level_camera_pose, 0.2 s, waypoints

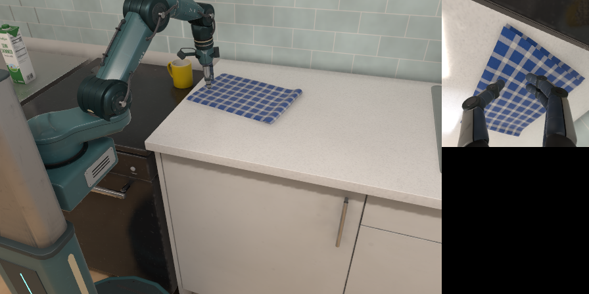R -64 576 1182, 5 100 7, -1 -7 100, 31, tips 0 -23 122, 10 22 123, -10 23 123. Camera 699, -2 58 81, 100 4 0
R484644546505600507499493600031t500500500i500500500m500500500

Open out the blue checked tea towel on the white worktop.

R481644546504600506515494599033t500499500i500501500m500501500
